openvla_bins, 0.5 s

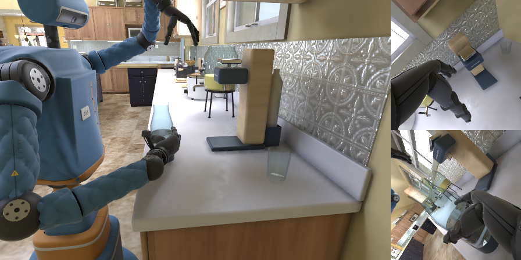R -128 15 842, -50 -30 81, 87 -15 47, 76, tips 17 1 125, 29 101 125, 6 87 125, -16 90 121. L -57 -351 920, -1 94 34, -99 3 -13, 96, tips 17 13 122, 29 -106 123, 6 -107 125, -18 -107 121. Camera 1309, 1 -94 -34

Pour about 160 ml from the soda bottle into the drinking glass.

152 100 100 117 141 136 150 128 129 126 128 126 128 128 125 127 128 126 128 128 128 128 128 128 128 255 128 128 128 128 128 128 128 128 128 128 128 128
